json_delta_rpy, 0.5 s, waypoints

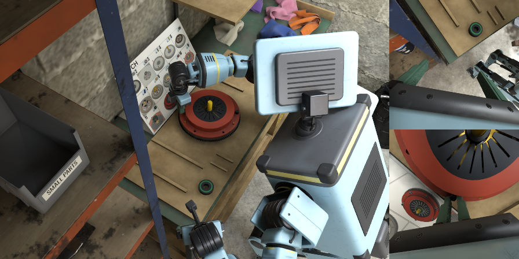R 639 -12 72, 0 0 -100, -87 49 0, 14. L 289 398 154, 33 -35 -88, -72 -70 0, 110. Base. Camera 89 724 1237, 31 -48 -82, -84 -55 0

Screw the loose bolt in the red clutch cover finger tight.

{"right": {"position": {"x": 2.7, "y": -2.2, "z": -1.0}, "rotation": {"roll": 0.0, "pitch": 0.0, "yaw": -30.3}, "grip": 0.00}, "left": {"position": {"x": -0.1, "y": 0.0, "z": 0.0}}}
